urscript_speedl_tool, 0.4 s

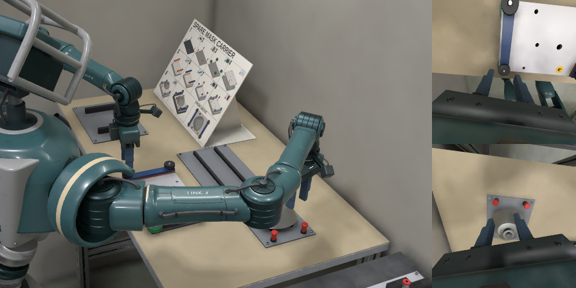R 260 896 1283, 0 100 1, -70 1 -71, 42. L -181 911 1443, 0 100 1, 31 1 -95, 43. Base. Camera 1002, 3 50 86, 100 -6 0

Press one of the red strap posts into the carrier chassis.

speedl(in_tool([0.045, -0.031, 0.067, 0.00, -0.01, -0.02]), a=5) # right
rq_move(157) # right
speedl(in_tool([0.000, 0.000, 0.000, 0.00, 0.00, 0.00]), a=5) # left
rq_move(155) # left
set_base([0.000, 0.000, 0.000])
